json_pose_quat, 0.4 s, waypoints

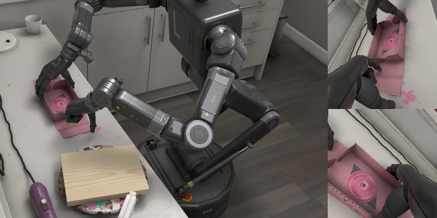R 577 -57 789, 1 0 -100, 98 19 1, 96, tips 14 -16 120, 21 112 120, 4 108 124, -13 107 122, -28 104 102. L 544 140 787, 1 -1 -100, -61 79 -2, 52, tips 15 -2 125, 15 -94 125, 7 -43 75, -10 -40 66, -22 -39 60. Base. Camera 846 1211 1775, -39 -67 -63, -90 42 10
{"right": {"position": [0.577, -0.057, 0.789], "rotation": [0.003, 0.636, 0.772, 0.002], "gripper": 0.096, "thumb": [0.014, -0.016, 0.120], "index": [0.021, 0.112, 0.120], "middle": [0.004, 0.108, 0.124], "ring": [-0.013, 0.107, 0.122], "little": [-0.028, 0.104, 0.102]}, "left": {"position": [0.544, 0.140, 0.787], "rotation": [0.003, -0.322, 0.947, -0.009], "gripper": 0.052, "thumb": [0.015, -0.002, 0.125], "index": [0.015, -0.094, 0.125], "middle": [0.007, -0.043, 0.075], "ring": [-0.010, -0.040, 0.066], "little": [-0.022, -0.039, 0.060]}, "base": [0.000, 0.000, 0.000]}

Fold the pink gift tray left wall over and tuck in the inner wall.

{"right": {"position": [0.577, -0.056, 0.787], "rotation": [0.001, 0.635, 0.773, -0.001], "gripper": 0.095, "thumb": [0.014, -0.013, 0.121], "index": [0.021, 0.107, 0.121], "middle": [0.004, 0.104, 0.125], "ring": [-0.012, 0.104, 0.123], "little": [-0.028, 0.105, 0.102]}, "left": {"position": [0.568, 0.159, 0.780], "rotation": [0.010, -0.419, 0.908, -0.020], "gripper": 0.051, "thumb": [0.014, -0.001, 0.125], "index": [0.015, -0.093, 0.125], "ring": [-0.010, -0.040, 0.067], "little": [-0.021, -0.038, 0.060]}}
